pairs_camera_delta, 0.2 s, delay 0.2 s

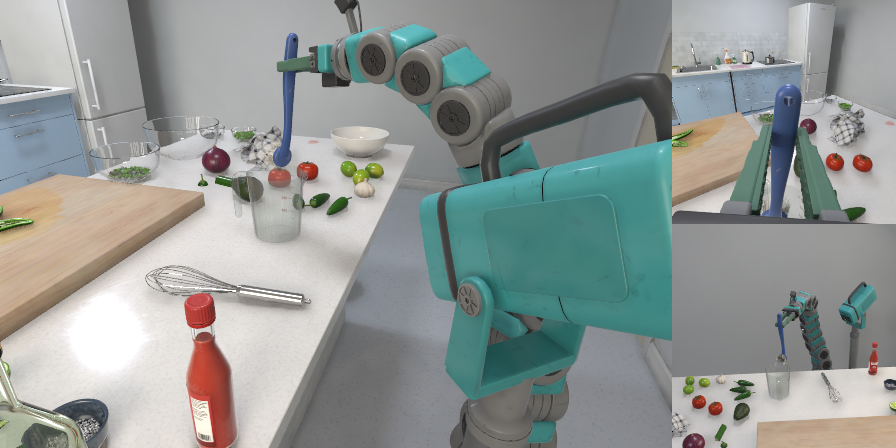R -82 -284 775, -69 -17 70, 72 -19 66, 24. Camera 1332, 2 -91 -42

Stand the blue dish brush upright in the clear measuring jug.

position x=-5 y=-15 z=+32 rotation rx=-0.1 ry=-0.1 rz=+6.6 grip=-9
